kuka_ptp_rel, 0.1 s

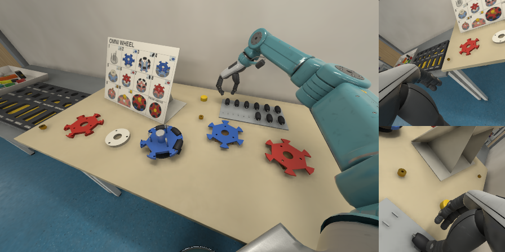R joints 106 48 -77 47 104 -82 -52, 643 -415 74, -9 -10 -99, 63 76 -14, 31, tips 15 24 124, 23 70 126, 6 70 126. L joints -60 82 134 120 105 -108 26, 331 437 268, 0 0 -100, -100 0 0, 96, tips 15 12 123, 21 -106 124, 4 -106 125. Torso joints 178. Base. Head -23 44. Camera 202 -32 383, 66 -27 -70, -38 -92 0

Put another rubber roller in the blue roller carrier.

R: PTP_REL {A1 -0.08, A2 0.00, A3 0.01, A4 -0.04, A5 0.01, A6 0.04, A7 -0.06}
R: GRIP(30.8)
